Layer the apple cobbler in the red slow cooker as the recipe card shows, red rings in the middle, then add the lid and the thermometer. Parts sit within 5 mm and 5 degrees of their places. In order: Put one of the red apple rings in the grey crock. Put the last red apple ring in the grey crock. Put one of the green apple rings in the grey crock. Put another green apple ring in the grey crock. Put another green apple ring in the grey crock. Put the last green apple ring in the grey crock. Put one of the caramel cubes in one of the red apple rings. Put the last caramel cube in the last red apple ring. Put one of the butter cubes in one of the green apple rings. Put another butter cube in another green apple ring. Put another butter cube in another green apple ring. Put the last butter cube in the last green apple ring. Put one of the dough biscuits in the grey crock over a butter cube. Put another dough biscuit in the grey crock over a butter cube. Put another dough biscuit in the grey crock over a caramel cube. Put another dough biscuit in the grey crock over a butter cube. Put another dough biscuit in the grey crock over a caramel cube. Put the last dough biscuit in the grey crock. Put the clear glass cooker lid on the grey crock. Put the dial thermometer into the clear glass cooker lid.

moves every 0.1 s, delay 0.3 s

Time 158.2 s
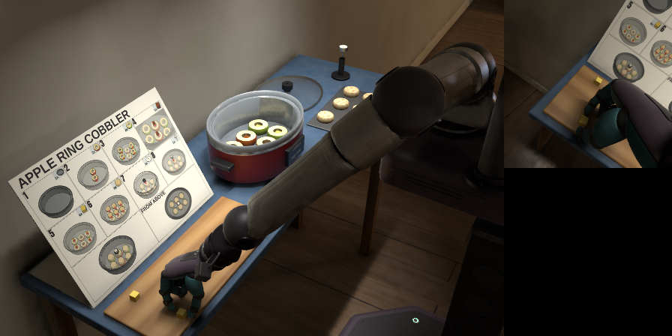C537 R463716426492598481408500539015t514526625i515568626m506543574r490540566l479539560e554601421

hold
Rt501507500i500495500
hold
R501500501t500506500i500494500
Rt500506500i500494500
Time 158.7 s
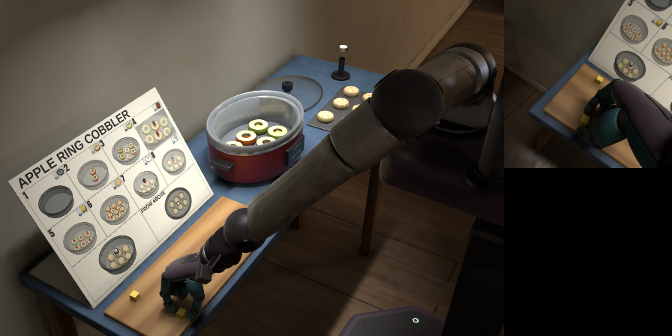C537 R463717426492598481408500539013t515527625i515567626m506543574r490540566l479539560e553602421

Rt500506500i501494500
Rt500502499i500498499
Rt500506498i501494498m500500499r500500499l500500499
Rt500508497i501492497m501500497r500500497l501500497
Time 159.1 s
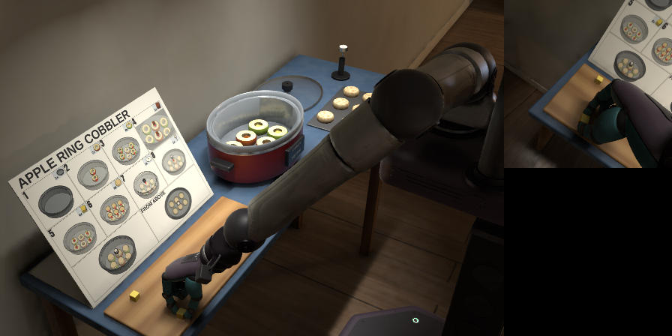C537 R463717426491598481408500539003t515534625i515561626m506544574r490540566l479539560e553602421

R501499501
Rt501508498i501492498m500500497r500500497l501501497
Rm500500497r500500497l500500497
Rm500500497r500500497
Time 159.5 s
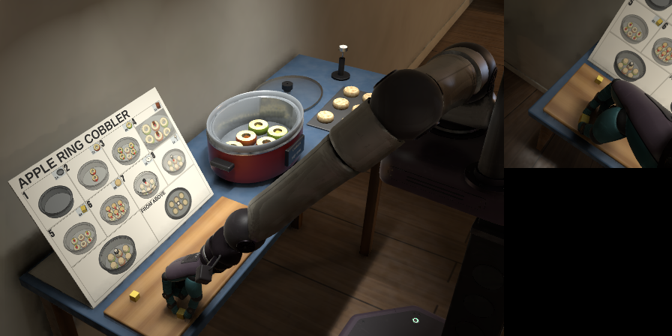C537 R463717426492598481408500539003t515534625i516560625m507544572r490540563l479539557e553602421

Rm500500497r500500497l500500498
hold
Rm500500497r500501498l500501499
hold
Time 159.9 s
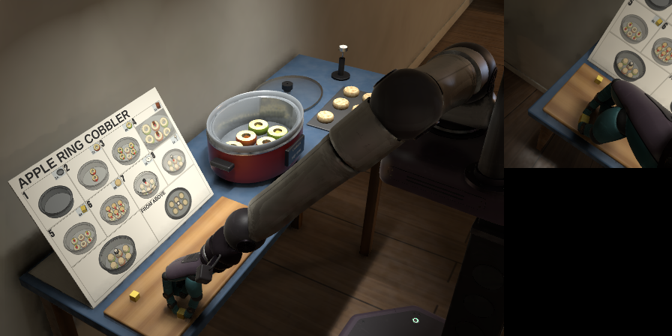C537 R463717426492598481408500539003t515534625i516560626m507544568r490540559l479539554e553602421

hold
R502488501m500500498r499501499l500501499
R502476502
R502462504
R503454507
R503447513500501500500e517464507
